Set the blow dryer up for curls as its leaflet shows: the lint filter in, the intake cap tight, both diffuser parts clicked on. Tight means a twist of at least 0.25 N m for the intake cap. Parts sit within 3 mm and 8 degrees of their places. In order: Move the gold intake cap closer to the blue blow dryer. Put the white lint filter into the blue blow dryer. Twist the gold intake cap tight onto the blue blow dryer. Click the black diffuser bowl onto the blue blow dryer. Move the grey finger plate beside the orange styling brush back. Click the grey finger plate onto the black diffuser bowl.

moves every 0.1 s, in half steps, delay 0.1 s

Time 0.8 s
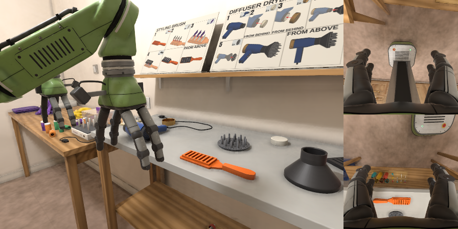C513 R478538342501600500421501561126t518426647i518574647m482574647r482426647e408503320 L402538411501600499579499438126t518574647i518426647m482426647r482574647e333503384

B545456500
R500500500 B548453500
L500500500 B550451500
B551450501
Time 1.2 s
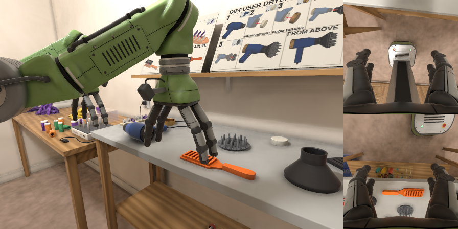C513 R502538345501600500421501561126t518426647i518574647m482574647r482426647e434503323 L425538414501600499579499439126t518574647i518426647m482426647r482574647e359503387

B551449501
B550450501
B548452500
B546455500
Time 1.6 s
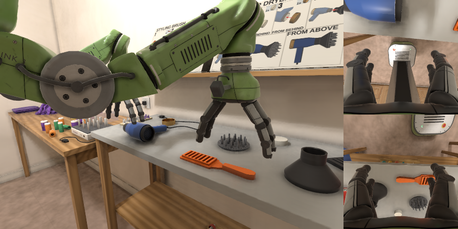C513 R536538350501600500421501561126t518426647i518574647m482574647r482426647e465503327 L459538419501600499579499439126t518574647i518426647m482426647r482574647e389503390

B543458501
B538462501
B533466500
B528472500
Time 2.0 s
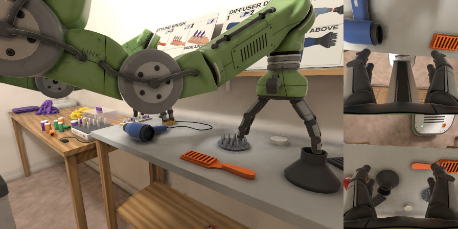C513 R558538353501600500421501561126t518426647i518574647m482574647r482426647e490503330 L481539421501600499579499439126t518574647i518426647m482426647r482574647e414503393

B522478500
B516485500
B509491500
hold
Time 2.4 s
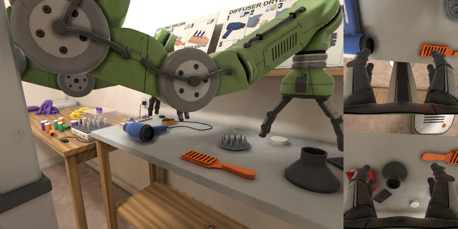C513 R572538354500600500421500561126t518426647i518574647m482574647r482426647e503503331 L495538423501600499579499439126t518574647i518426647m482426647r482574647e428503395

hold
hold
hold
hold
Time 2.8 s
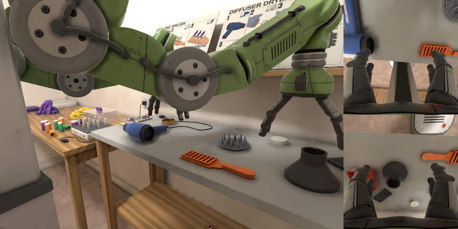C513 R572538354501600500421501561126t518426647i518574647m482574647r482426647e505503332 L495538423501600499579499439126t518574647i518426647m482426647r482574647e429503395

L502502518506500499500t500498500i500502500m500502500r500498500
L501502536514498496500t500493500i500507500m500507500r500493500
L500502557522498495500t500488500i500512500m500512500r500488500
L500500575527498492500t500489500i500511500m500511500r500489500
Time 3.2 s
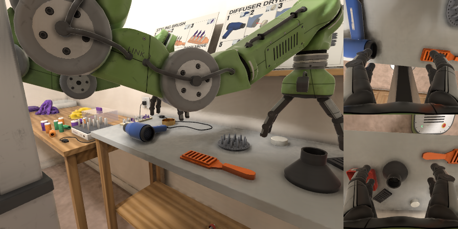C513 R573538354501600500421501561126t518426647i518574647m482574647r482426647e505503332 L496539427502600503579501439126t518571647i518429647m482429647r482571647e430504395

L499504585531496492500t500497501i500503501m500503501r500497501
L502506589531496490500t500491502i500517502m500517502r500483502
L500510589531496490500t500502500i500503500m500503500r500497500
L496512589529496488500t500501499
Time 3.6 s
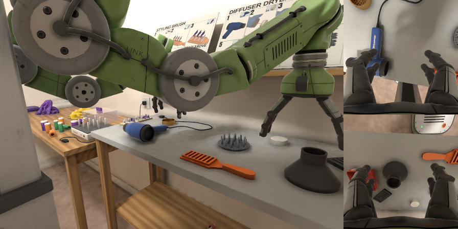C513 R572538354501600500421501561126t518426647i518574647m482574647r482426647e505503332 L496540444507597523581508442104t518560648i518441648m482441648r482559648e431511397

L494514590524494487500t500502499i500499499m500499499r500501499
L494514592522494485500t500487501i500518500m500518500r500482500
L492518590520496485500t500498499i500498499m500498499r500502499
L490522588520496483500
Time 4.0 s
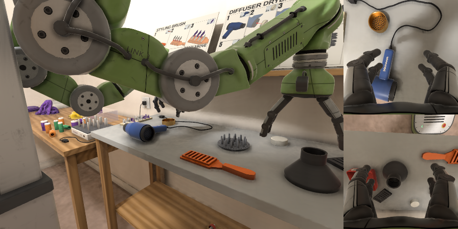C513 R573538354501600500421501561126t518426647i518574647m482574647r482426647e505503332 L496543467514590541584511447086t518554648i518452648m482452648r482548648e431519400

L490524588518496483500
L490526588516494484500
L486526589516494482500i500498500m500498500r500502500
L483526585514496482500
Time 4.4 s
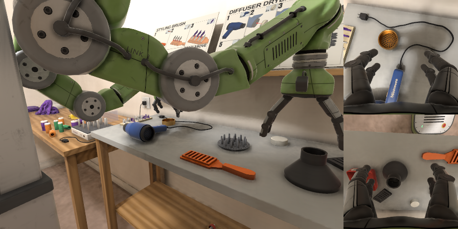C513 R572538354501600500421501561126t518426647i518574647m482574647r482426647e505503332 L495548483521584551587508451101t518559646i518442647m482442647r482558647e430524402

L482526575512496484500
L483524565508496485500
L487520550506496487500
L491516536505498489500
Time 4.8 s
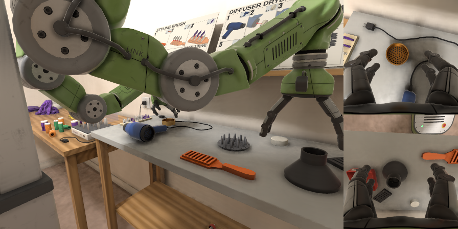C513 R572538354501600500421501561126t518426647i518574647m482574647r482426647e505503332 L491554501529576558589500455102t518559646i518441647m482441647r482559647e428526406

L494512517
hold
L498498500
hold
hold
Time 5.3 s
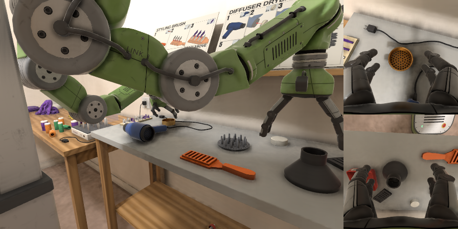C513 R572538354501600500421501561126t518426647i518574647m482574647r482426647e505503332 L491555505531574559589498455102t518559646i518441647m482441647r482559647e428527407

hold
L498498498
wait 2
L498498498
hold
L498498498
L500500500
L503504506
L505512509
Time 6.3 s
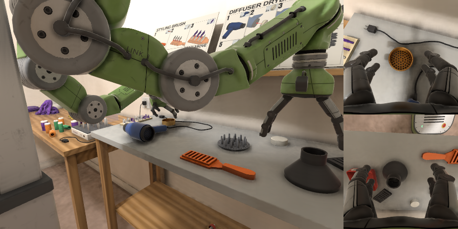C513 R572538354501600500421501561126t518426647i518574647m482574647r482426647e505503332 L491556505531574559589498455102t518559646i518441647m482441647r482559647e428527407

L506518513
L508526513
L508528515
L506528511
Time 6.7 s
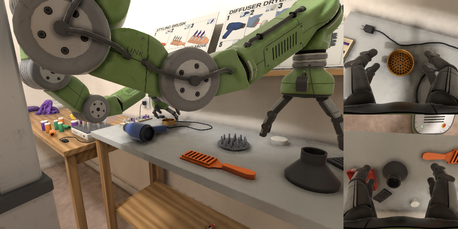C513 R572538354501600500421501561126t518426647i518574647m482574647r482426647e505503332 L493560508531575559589498455102t518559646i518441647m482441647r482559647e429527409

L503524510
L501520506
L501516504
L500512502
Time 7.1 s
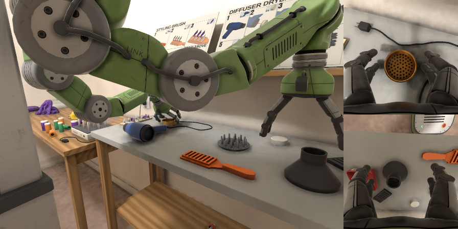C513 R572538354501600500421501561126t518426647i518574647m482574647r482426647e505503332 L494565510531575559589498455102t518559646i518441647m482441647r482559647e430528410

hold
hold
Lm500509500r500491500
Lm500516501r500484501
hold
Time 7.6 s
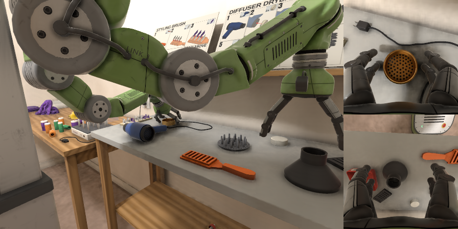C513 R572538354501600500421501561126t518426647i518574647m482574647r482426647e505503332 L494566511531574559589498455102t518559646i518441647m482442647r482558647e430528411

Lm500504501r500497501
Lm500492500r500508500
Lm500486499r500514499
Lm500484498r500515498
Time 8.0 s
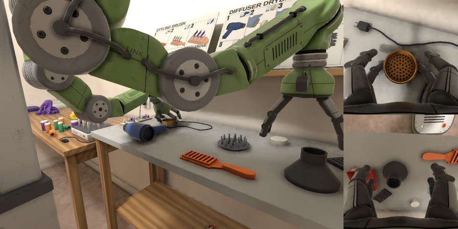C513 R572538354501600500421501561126t518426647i518574647m482574647r482426647e505503332 L494566511531574559589498455102t518559646i518441647m482452648r482549648e430528411

hold
hold
Lm500504501r500499500
Lm500510502r500497501
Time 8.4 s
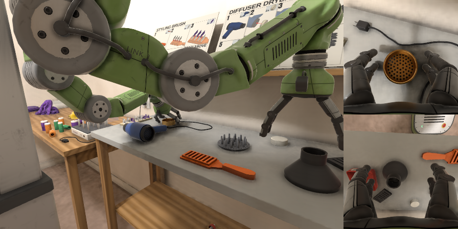C513 R573538354501600500421501561126t518426647i518574647m482574647r482426647e505503332 L494566511531574559589498455102t518559646i518441647m482437646r482562646e430528411

Lm500511502r500492501
Lm500502500r500495501
L500498500m500497499r500496501
L500494500m500494499r500499500
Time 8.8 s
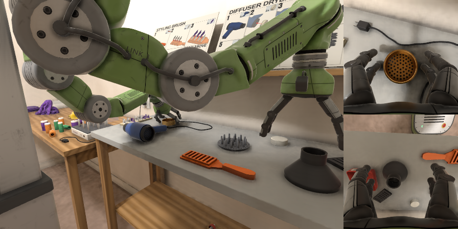C513 R572538354501600500421501561126t518426647i518574647m482574647r482426647e505503332 L494566511531574559589498455102t518559646i518441647m482442647r482558647e430528411

L498494500m500501500r500495501
Lr500494501
hold
hold
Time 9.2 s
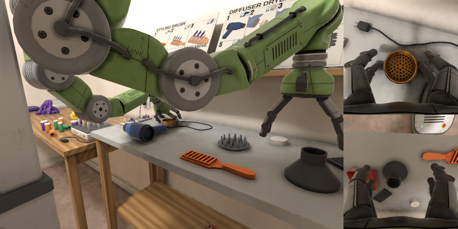C513 R573538354501600500421501561126t518426647i518574647m482574647r482426647e505503332 L494566511531575559589498455102t518559646i518441647m482441647r482553648e430528411

Lr500499500
Lm500512501r500490500
Lm500516501r500484500
Lm500514501r500487501
Lm500512501r500489501
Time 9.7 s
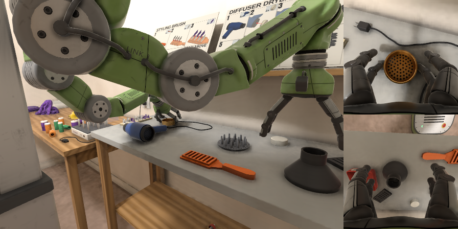C513 R572538354501600500421501561126t518426647i518574647m482574647r482426647e505503332 L494566511531574559589498455102t518559646i518441647m482448647r482546648e430528411

Lm500511501r500490501
Lr500488501
hold
hold
Lr500489499
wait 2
L498490498502500500500
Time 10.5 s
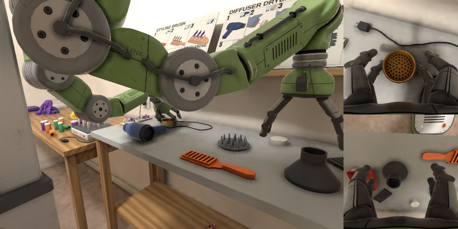C513 R572538354501600500421501561126t518426647i518574647m482574647r482426647e505503332 L494565511531574559589498455102t518559646i518441647m482454649r482540650e430528411

L495478497506500497500
L495464495509500495500
L495454491513500494500
L492450489517498492500
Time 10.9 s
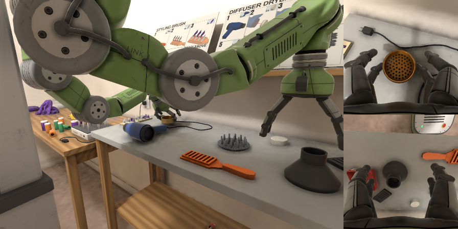C513 R573538354501600500421501561126t518426647i518574647m482574647r482426647e505503332 L493560510533571562589498455102t518559646i518441647m482454649r482540650e429528409

L490450489521498489500
L490456489521498489500
L492466489521498491500
L492476489519496491500
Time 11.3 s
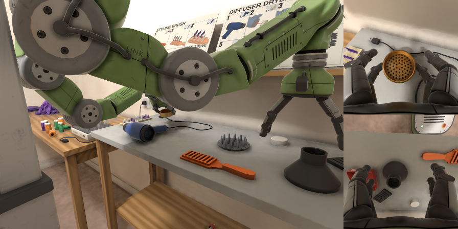C513 R572538354501600500421501561126t518426647i518574647m482574647r482426647e505503332 L492550508537559572590498456102t518559646i518441647m482454649r482540650e425530403

L493484491517496492500
L495490493513498492500
L497494492509500495500
L497494494506500497500
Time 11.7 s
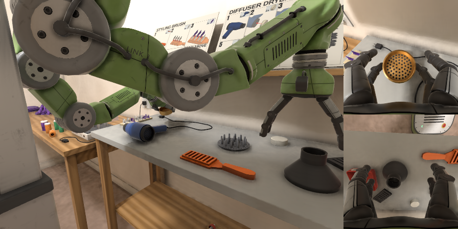C513 R572538354501600500421501561126t518426647i518574647m482574647r482426647e505503332 L491547507538549579590498457102t518559646i518441647m482454649r482540650e422531397

hold
L500498498502500500500
hold
hold
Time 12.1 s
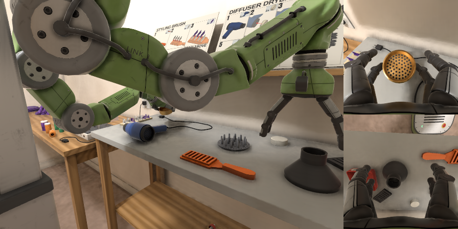C513 R572538354501600500421501561126t518426647i518574647m482574647r482426647e505503332 L491547506538547580590499457102t518559646i518441647m482454649r482540650e421532396

B499500500
B491500500
B476500500
L493496495 B461500501
B451500501
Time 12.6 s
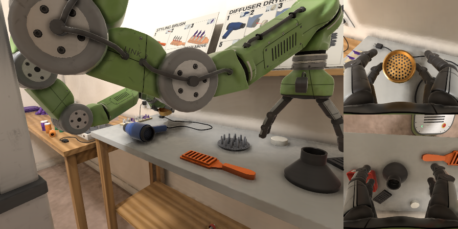C513 R571539352500600499421501561126t518426647i518574647m482574647r482426647e502503328 L489548504538548579590499457102t518559646i518441647m482454649r482540650e418532393

B447500501
B451500500
B462500500
B479500500
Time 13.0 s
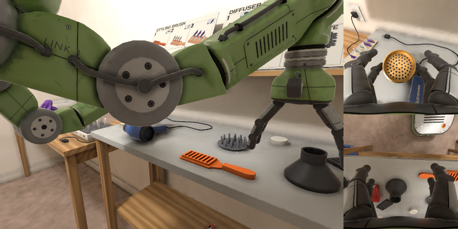C513 R557538336501600500421501561126t518426647i518574647m482574647r482426647e489503312 L475546487538546580591499458102t518559646i518441647m482454649r482540650e405532376

hold
hold
hold
hold
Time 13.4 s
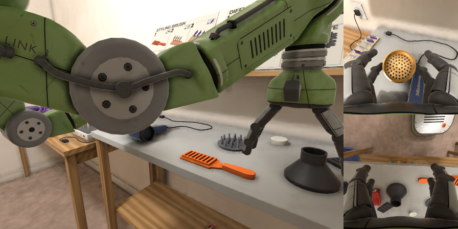C513 R553538330501600500421501561126t518426647i518574647m482574647r482426647e486503308 L471546482538547580591499458102t518559646i518441647m482454649r482540650e402532373

hold
hold
hold
hold
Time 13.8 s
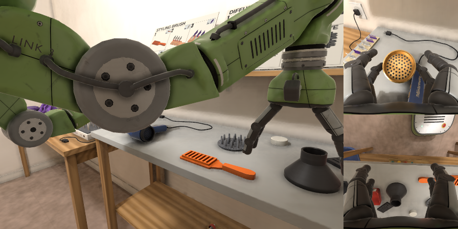C513 R554538331501600500421501561126t518426647i518574647m482574647r482426647e486503308 L472547482538547580591499458102t518559646i518441647m482454649r482540650e402532372

hold
hold
R500496502499494496500t500503500i500498500m500498500r500502500
R501494504499488492500t500508500i500492500m500492500r500508500
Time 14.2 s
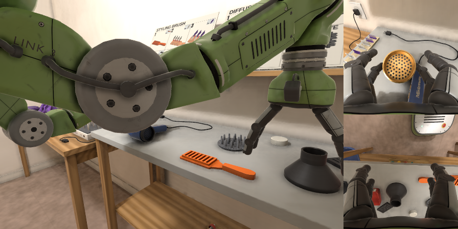C513 R554538331501600500421501561126t518426647i518574647m482574647r482426647e486503308 L472547483538547580591499458102t518559646i518441647m482454649r482540650e402532372

R506494511496480488500t500512500i500488500m500488500r500512500
R509492519496474486500i500492500m500492500r500508500
R511492523494472485500t500505501i500491502m500491502r500509502
R509492523494470483500t500495500i500500499m500500499r500500499
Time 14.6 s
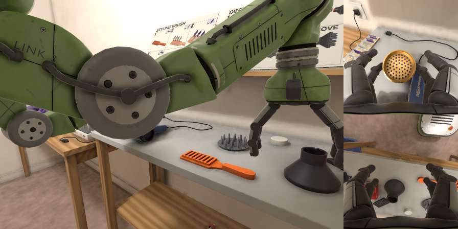C513 R555537333508600498414508550109t518438647i518562647m482562647r482438647e486505308 L472547482538547580591499458102t518559646i518441647m482454649r482540650e402532372

R507494523496470482500t500499499i500499499m500499499r500501499
R507496521496470482500t500502499
R509496521494470483500t500506501i500492501m500492501r500508501
R509494523494470483500t500517502i500475501m500475501r500525501
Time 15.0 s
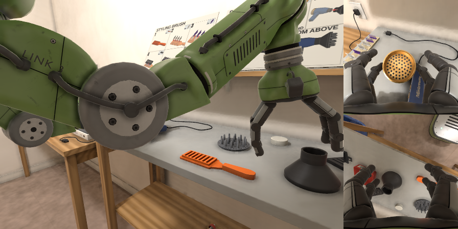C513 R558536338521598497407521529106t518438647i518560647m482560647r482440647e484509309 L472547482538547580591499458102t518559646i518441647m482454649r482540650e402532372

R509494523494470483500t500501500i500501500m500501500r500499500
R507494523494470483500i500509499m500509499r500491499
R505496524492470483500
R505496524492470483500t500497499
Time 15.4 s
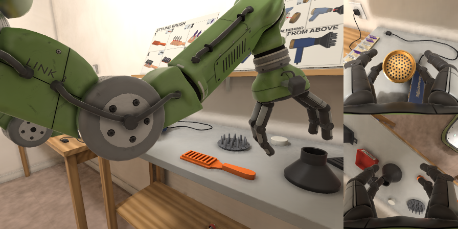C513 R560535343532595498406532509089t518445648i518550648m482550648r482450648e483512309 L472547482538547580591499458102t518559646i518441647m482454649r482540650e402532372

R505494524491470481500
R507494525491470481500
R507496525492470483500
R508498527492472483500
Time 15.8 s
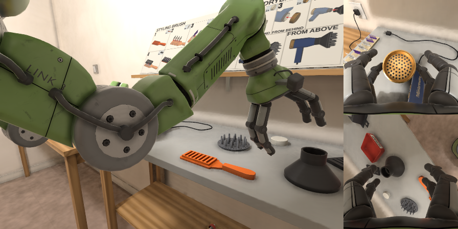C513 R563534349545589501412545484103t518440647i518560647m482560647r482440647e480515309 L472547482538547580591499458102t518559646i518441647m482454649r482540650e402532372

R506498529491472481500
R506498529491472479500
R504498530489472481500
R502500528489472481500
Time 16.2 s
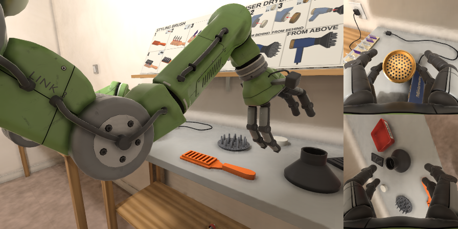C513 R565534354555583505423553465104t518440647i518560647m482560647r482440647e478518308 L472547482538547580591499458102t518559646i518441647m482454649r482540650e402532372

R502502528489472479500
R502502530489472479500
R502500532487474480500
R504502530487474482500
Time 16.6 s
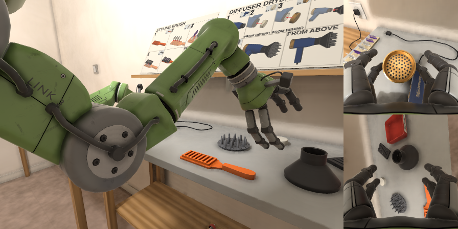C513 R566534362566574511442560444104t518440646i518560647m482560647r482440647e476520306 L472547482538547580591499458102t518559646i518441647m482454649r482540650e402532372

R502502530487474482500
R500502530487472480500
R498502531487472480500
R498506531487474480500
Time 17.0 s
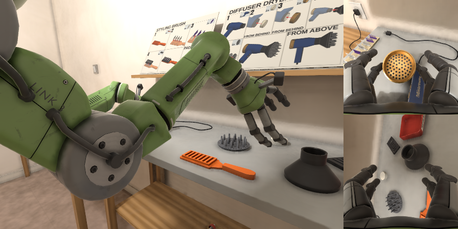C513 R567534369573566518463560429104t518440646i518560647m482560647r482440647e475522305 L472547482538547580591499458102t518559646i518441647m482454649r482540650e402532372

R498506531487474480500
R498504529485474480500
R496504527485474480500
R496504527485476480500
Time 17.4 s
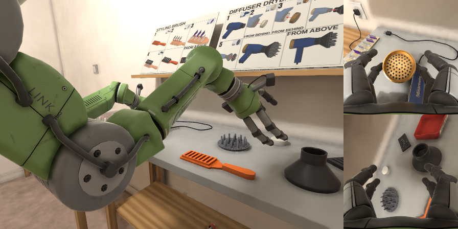C513 R567535376578557526486555418104t518440646i518560647m482560647r482440647e473524303 L472547482538547580591499458102t518559646i518441647m482454649r482540650e402532372

R496504527485476480500
R496504529485474480500
R494506527485474480500
R494504527485476480500
